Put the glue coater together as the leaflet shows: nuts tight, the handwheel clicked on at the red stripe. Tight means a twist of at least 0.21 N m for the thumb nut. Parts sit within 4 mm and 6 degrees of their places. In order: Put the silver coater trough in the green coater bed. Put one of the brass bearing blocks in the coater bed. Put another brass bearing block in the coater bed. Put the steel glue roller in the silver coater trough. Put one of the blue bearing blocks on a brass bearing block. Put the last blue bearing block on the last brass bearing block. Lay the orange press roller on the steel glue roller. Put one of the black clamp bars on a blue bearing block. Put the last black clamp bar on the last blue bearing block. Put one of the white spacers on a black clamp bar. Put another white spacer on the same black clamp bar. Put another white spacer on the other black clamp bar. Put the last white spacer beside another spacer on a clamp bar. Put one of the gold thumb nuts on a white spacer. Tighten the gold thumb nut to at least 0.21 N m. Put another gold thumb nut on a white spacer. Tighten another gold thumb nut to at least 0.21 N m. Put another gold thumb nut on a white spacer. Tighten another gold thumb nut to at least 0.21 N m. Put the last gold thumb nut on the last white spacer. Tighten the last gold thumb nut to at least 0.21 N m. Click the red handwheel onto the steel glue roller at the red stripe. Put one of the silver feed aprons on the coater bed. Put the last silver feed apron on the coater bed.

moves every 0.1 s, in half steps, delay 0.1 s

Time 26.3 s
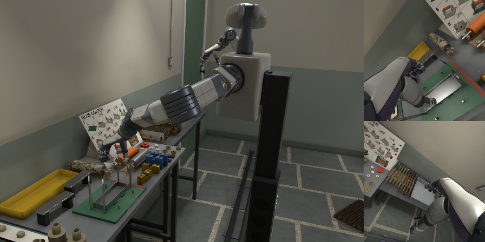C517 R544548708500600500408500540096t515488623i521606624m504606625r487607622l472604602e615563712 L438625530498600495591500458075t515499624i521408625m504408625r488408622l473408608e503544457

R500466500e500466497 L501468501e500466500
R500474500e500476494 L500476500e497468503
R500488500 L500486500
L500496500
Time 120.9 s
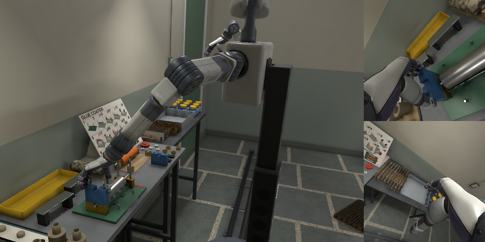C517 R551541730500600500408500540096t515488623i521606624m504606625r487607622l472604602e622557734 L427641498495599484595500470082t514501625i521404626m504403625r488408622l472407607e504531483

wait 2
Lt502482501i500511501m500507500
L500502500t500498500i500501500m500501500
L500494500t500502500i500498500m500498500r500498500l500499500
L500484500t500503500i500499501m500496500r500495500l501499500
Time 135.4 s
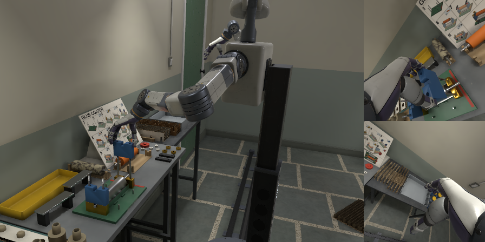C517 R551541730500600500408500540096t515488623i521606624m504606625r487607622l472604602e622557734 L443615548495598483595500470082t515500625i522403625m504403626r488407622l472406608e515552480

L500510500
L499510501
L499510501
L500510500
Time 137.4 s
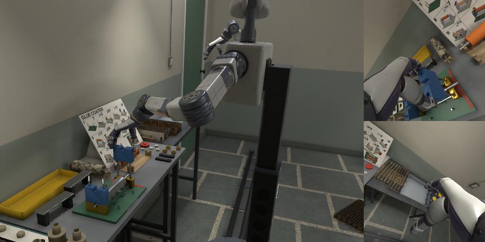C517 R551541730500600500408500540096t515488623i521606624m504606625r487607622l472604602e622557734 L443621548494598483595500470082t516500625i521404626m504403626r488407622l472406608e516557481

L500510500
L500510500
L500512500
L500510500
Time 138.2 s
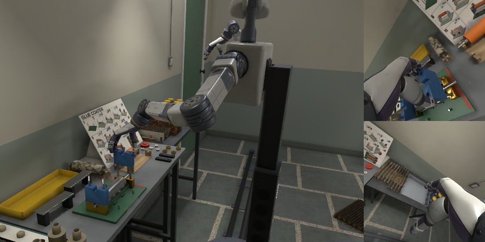C517 R551541730500600500408500540096t515488623i521606624m504606625r487607622l472604602e622557734 L443626548494598483595500470082t516500625i521404626m504403626r488407622l472406608e517561482

L500510500
L500512500
L500512500
L500510500t500469499
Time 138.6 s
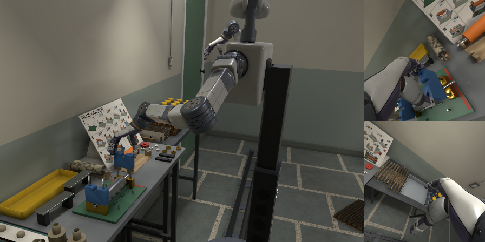C517 R551541730500600500408500540096t515488623i521606624m504606625r487607622l472604602e622557734 L443628547494598483595500470082t516500625i521404626m504403626r488407622l472406608e518563482

L501510501
L500510500
L500510500
L500510500
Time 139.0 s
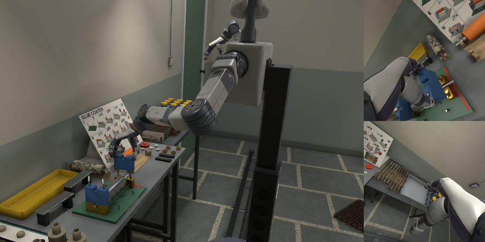C517 R551541730500600500408500540096t515488623i521606624m504606625r487607622l472604602e622557734 L443631547494598483595500470082t515500625i521404626m504403626r488407622l472406608e518565483

L501510501
L500510500
L500512500
L500512500
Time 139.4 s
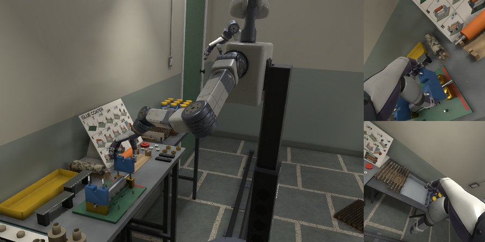C517 R551541730500600500408500540096t515488623i521606624m504606625r487607622l472604602e622557734 L443633548494598483595500470082t515500625i521404626m504403626r488407622l472406608e519566484

L500510500
L500510500
L500510500
L501510501
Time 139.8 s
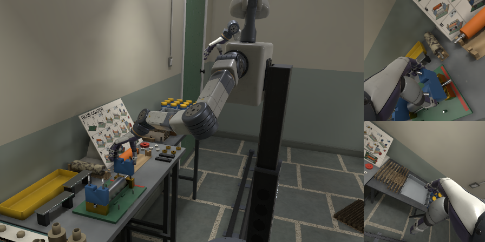C517 R551541730500600500408500540096t515488623i521606624m504606625r487607622l472604602e622557734 L443636548494598483595500470082t515500625i521404626m504403626r488407622l472406608e519568484

L501510501
L500510500
L500510500
L500508500
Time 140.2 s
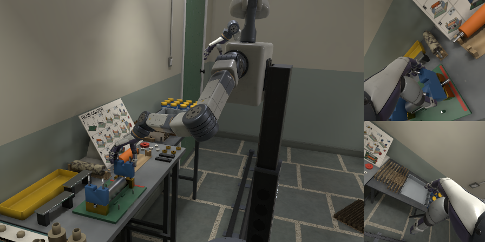C517 R551541730500600500408500540096t515488623i521606624m504606625r487607622l472604602e622557734 L443638548494598483595500470082t515500625i521404626m504403626r488407622l472406608e520570485

L500508500
L500506500
L500504500
L500504500
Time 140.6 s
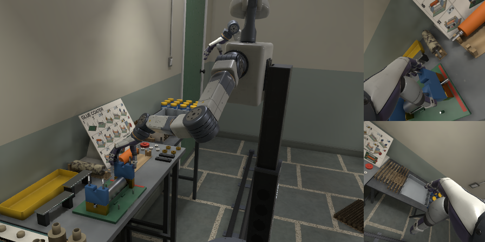C517 R551541730500600500408500540096t515488623i521606624m504606625r487607622l472604602e622557734 L443640548494598483595500470082t515500625i521404626m504403626r488407622l472406608e520571485

L500506500
L500504500
L500502500
hold
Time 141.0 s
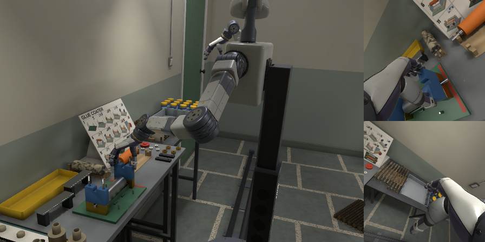C517 R551541730500600500408500540096t515488623i521606624m504606625r487607622l472604602e622557734 L443641548494598483595501470082t515500625i521404626m504403626r488407622l472406608e520572486

hold
Lt500479500i499516501m500507500
L501500499t500494501i500505501m500502500
L501492499t500501500i500499500m500499500r500499500l500499500
L501484499t500503500i500496500m500496500r500496500l500497499
L500472500t500505500i500496500m500495500r500493500l500494497
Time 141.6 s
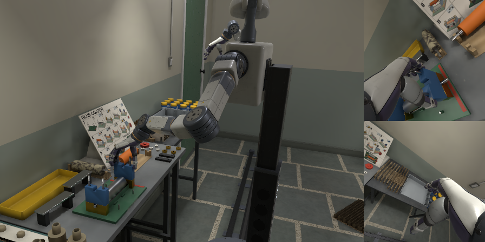C517 R551541730500600500408500540096t515488623i521606624m504606625r487607622l472604602e622557734 L443639547494598483595501470087t515503625i521401625m504401626r488406622l472406607e520570485

L501464499t500507499m500494500r500491500l500492496
L500454500i500497500m500496500r500492500l500493496
L500448500l500496498
L499440504
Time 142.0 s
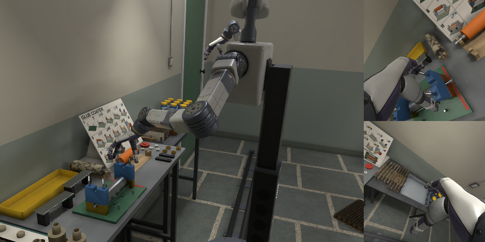C517 R551541730500600500408500540096t515488623i521606624m504606625r487607622l472604602e622557734 L443630547494598483595501470096t515510624i521397625m504395626r488396622l472397603e518564483

L498438513i500499500
L495452541503500500500
L495474569506500500500
L493492590507500501500
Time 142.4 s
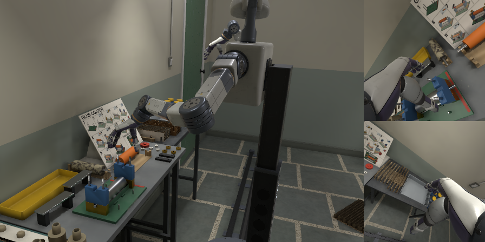C517 R551541730500600500408500540096t515488623i521606624m504606625r487607622l472604602e622557734 L443620555494599486595501470096t515510624i521397625m504395626r488396622l472397603e515567485

L489500597507500501500
L489504603507502501500
L490504602507502501500
L493504599507502501500
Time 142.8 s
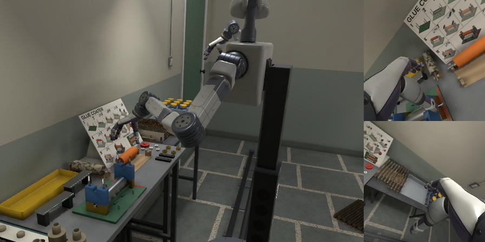C517 R551541730500600500408500540096t515488623i521606624m504606625r487607622l472604602e622557734 L441621577493599491595504470096t515510624i521396625m504395626r488396622l472397603e508584502

L493502596507500501500
L492506595507500501500
L490516593507500501500e477534576
L489536589508502503500
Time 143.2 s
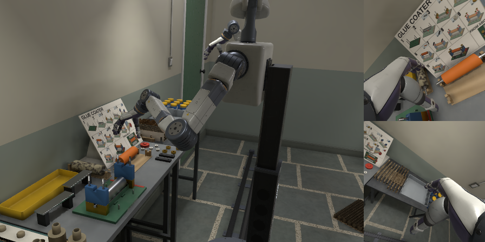C517 R551541730500600500408500540096t515488623i521606624m504606625r487607622l472604602e622557734 L439622597492600495595506470096t515510624i521396625m504395626r488396622l472397603e503593519

L489554580508502503500
L491570565508500503500
L492578552508500503500
L494582537
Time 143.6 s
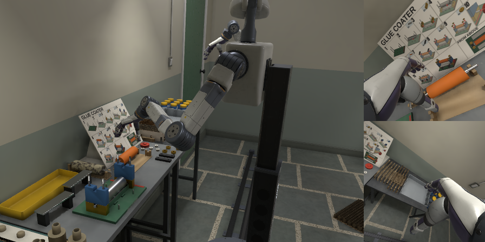C517 R551541730500600500408500540096t515488623i521606624m504606625r487607622l472604602e622557734 L437636612491600501595509469096t515510624i521396625m504395626r488396622l472397603e504600531

L495580524504500501500
L494572511
L493564504
L494556503
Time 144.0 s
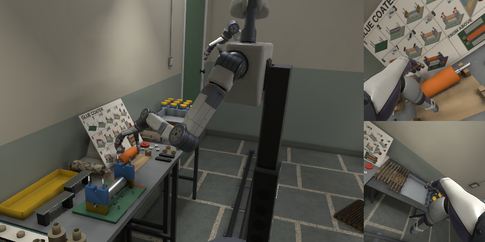C517 R551541730500600500408500540096t515488623i521606624m504606625r487607622l472604602e622557734 L435651616490599503595510470096t515510624i521396625m504395626r488396622l472397603e507603536

L496548501e503504509
L496538501
L496530499
L497520500
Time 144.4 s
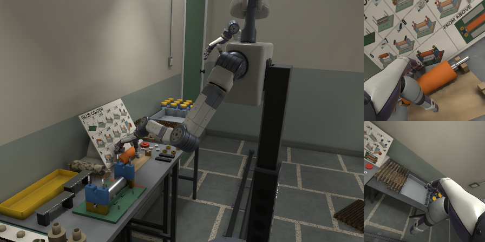C517 R551541730500600500408500540096t515488623i521606624m504606625r487607622l472604602e622557734 L434660616490599503595510470096t515510624i521396625m504395626r488396622l472397603e508604538

L499514499
L500508500
hold
L499502501
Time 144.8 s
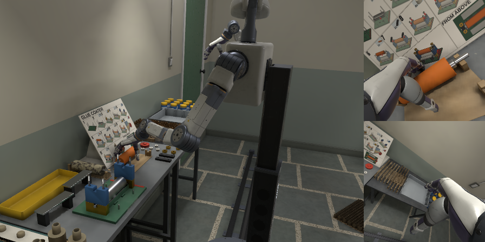C517 R551541730500600500408500540096t515488623i521606624m504606625r487607622l472604602e622557734 L434661616490599503595511470096t515510624i521397625m504396626r488396622l472397603e508605538

Li500499500
Lt500492501i500505501m500505500r500505500l500504502
L499502499t500486501i500512501m500511500r500511500l500509504
Li500509500m500511500r500511500l500508504
L499500499t500491500i500506499m500511500r500511500l500505503
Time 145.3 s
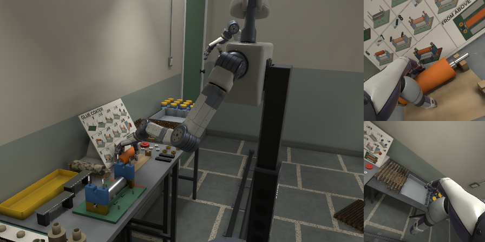C517 R551541730500600500408500540096t515488623i521606624m504606625r487607622l472604602e622557734 L434662616490599503595511470076t515498625i521408627m504405626r488405622l472404607e508605538

Lt500490500i500506499m500512500r500511500l500513503
Lt500489500i500509500m500512500r500511500l500509502
Lt500490500i500510500m500512500r500512500l500515501
Lt500491500i500510500m500512500r500512500l500512500
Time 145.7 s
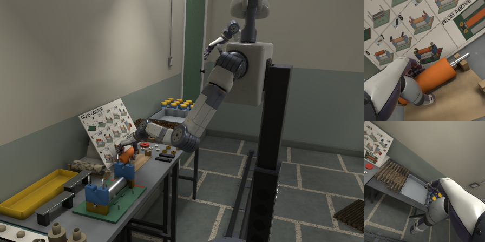C517 R551541730500600500408500540096t515488623i521606624m504606625r487607622l472604602e622557734 L434662616490599503595511470053t515486625i521417626m504420626r488419622l472417610e508605538

Lt500492500i500511500m500502500l500511500
Lt500491499i500513499m500498499r500498500l500499500
Lt500495499i500502499m500503499r500502499l501500500
Lt501482496i500507498m500508498r500504499
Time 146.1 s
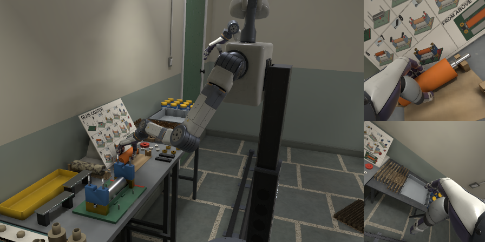C517 R551541730500600500408500540096t515488623i521606624m504606625r487607622l472604602e622557734 L434662616490599503595511469044t515482625i521423626m504422625r488422622l472423610e508604538

Lt502471491i499516496m500512497l500501500
L501500499t502468490i499518496
L501492499t503467490i499520496m501513498r500505499
L501480496
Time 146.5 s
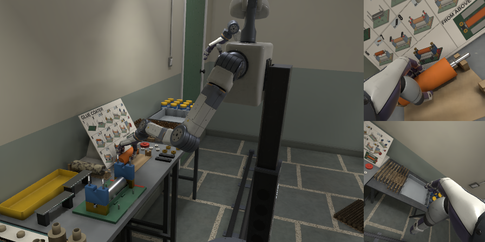C517 R551541730500600500408500540096t515488623i521606624m504606625r487607622l472604602e622557734 L434662616490599503595510469041t515480624i521424625m504423625r487423622l472423609e508604538

L501466496m501513497
L503454494
L507446493
L509446492
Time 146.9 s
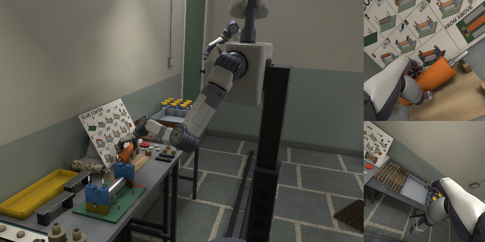C517 R551541730500600500408500540096t515488623i521606624m504606625r487607622l472604602e622557734 L435654615490599503595510469041t517480624i521424626m504424626r487424621l473424610e508603535

L509450492
L507460490
L506478494t500467489
hold
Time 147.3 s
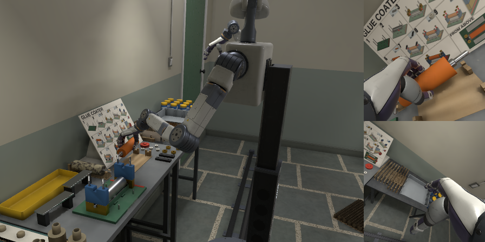C517 R551541730500600500408500540096t515488623i521606624m504606625r487607622l472604602e622557734 L436647613490599503595510470041t517480624i521424626m504424626r487424621l473424610e507602532

hold
hold
L499494501
L500492500
L503484497
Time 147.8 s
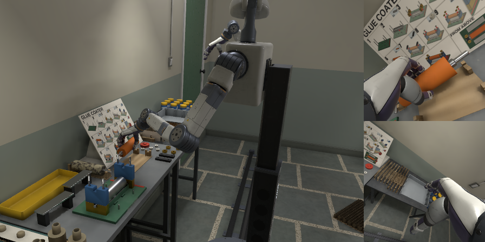C517 R551541730500600500408500540096t515488623i521606624m504606625r487607622l472604602e622557734 L436647613490599503595510470041t517480624i521424626m504424626r487424621l473424610e507602532

L506476492500502500500
L509464489499502499500e490486482
L511454486e488484479
L510444485499502499500
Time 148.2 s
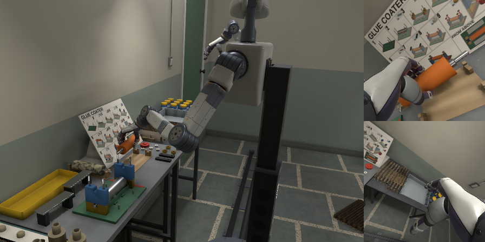C517 R551541730500600500408500540096t515488623i521606624m504606625r487607622l472604602e622557734 L437640611490600502594510469041t517480624i521424626m504424626r487424621l473424610e506600529

L513440482497504497500t499468489r501504500
L513434473497504497500
L513430462497504497500
L511434442496502499500
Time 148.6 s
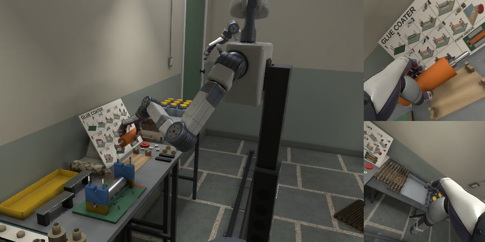C517 R551541731500600500408500540096t515488623i521606624m504606625r487607622l472604602e622557734 L440627605492600501594508466041t515480624i521424626m504424626r488424622l473424610e504596522

L506444427496502499500
L502462414
L497476408
L494488408e525444417
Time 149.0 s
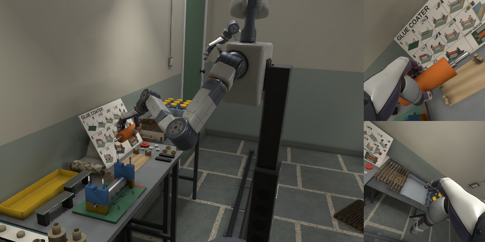C517 R551541730500600500408500540096t515488623i521606624m504606625r487607622l472604602e622557734 L441619588493600499593506465041t515480624i521425626m504424626r488423622l473424610e506588507

L494492408e526436418
L494496408
L494496408
L494496408
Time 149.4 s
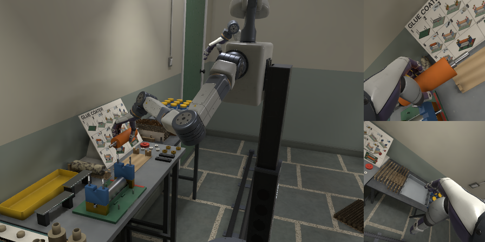C517 R551541730500600500408500540096t515488623i521606624m504606625r487607622l472604602e622557734 L439619568493600499593506465041t515480624i521425626m504424626r488423622l473424610e512574491

L494498408
L493498409
L491494411e508384456
L491492422500498500500e485354470
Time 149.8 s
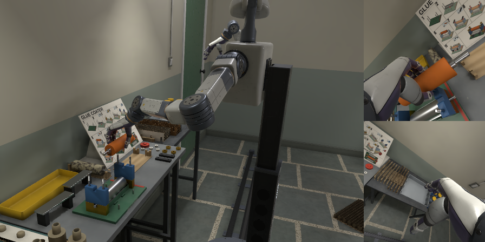C517 R551541730500600500408500540096t515488623i521606624m504606625r487607622l472604602e622557734 L437619549493600499593506465041t515480624i521425626m504424626r488423622l473424610e516553479

L494494442i500518496m500513496r500505499e452324499
L496496448e447332521
L495496432499502499500e471380522
L492498415e496422513
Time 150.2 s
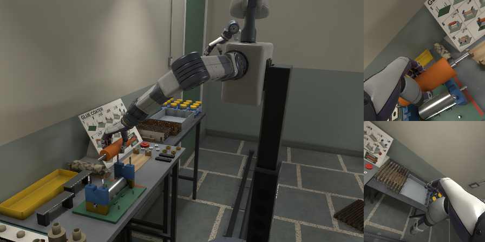C517 R551541731500600500408500540096t515488623i521606624m504606625r487607622l472604602e622557734 L436619536493600500593506465041t515480624i521425626m504424626r488424622l473424610e509522481

L494510419e503468503
L498530432e507508496
L499546462e506540492
L497552489e504558490
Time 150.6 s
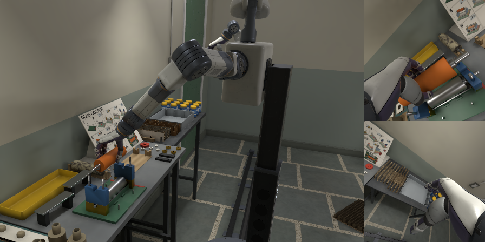C517 R551541730500600500408500540096t515488623i521606624m504606625r487607622l472604602e622557734 L435625522494600500593506465041t515480624i521425626m504424626r487424622l473424610e510522480

L500546503e506560492
L501540501499498501500e510556493
L501528501
L501518501t502467490
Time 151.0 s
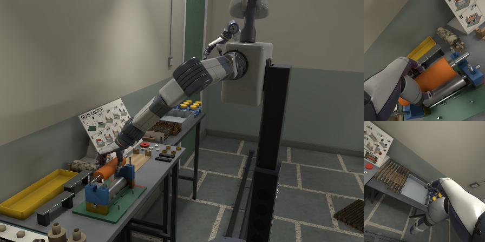C517 R551541730500600500408500540096t515488623i521606624m504606625r487607622l472604602e622557734 L435635522493600499594506465041t515480624i521425626m504424626r487424622l473424610e512533479

L500508503
hold
hold
hold
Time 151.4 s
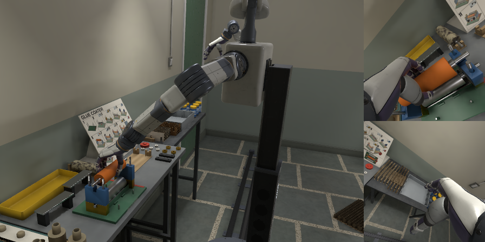C517 R551541730500600500408500540096t515488623i521606624m504606625r487607622l472604602e622557734 L435636522493600499594506466041t515480624i521425626m504425626r488424622l473424610e512536478

hold
hold
hold
L499494501
